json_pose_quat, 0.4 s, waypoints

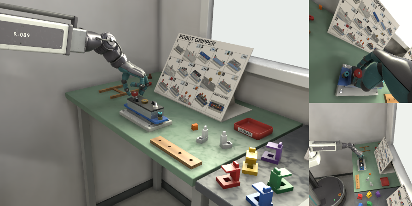R 642 -147 94, 0 0 -100, 77 -64 0, 32, tips 15 24 122, 24 71 123, 6 72 123, -8 31 78, -18 32 70. Base. Camera -277 -894 529, 75 54 -38, 58 -81 0
{"arm": {"position": [0.642, -0.147, 0.094], "rotation": [0.001, 0.905, 0.426, -0.001], "gripper": 0.032, "thumb": [0.015, 0.024, 0.122], "index": [0.024, 0.071, 0.123], "middle": [0.006, 0.072, 0.123], "ring": [-0.008, 0.031, 0.078], "little": [-0.018, 0.032, 0.070]}, "base": [0.000, 0.000, 0.000]}

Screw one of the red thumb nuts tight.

{"arm": {"position": [0.641, -0.147, 0.095], "rotation": [0.000, 0.905, 0.425, 0.002], "gripper": 0.023, "thumb": [0.015, 0.029, 0.122], "index": [0.024, 0.067, 0.123], "middle": [0.006, 0.067, 0.123], "little": [-0.018, 0.033, 0.070]}}
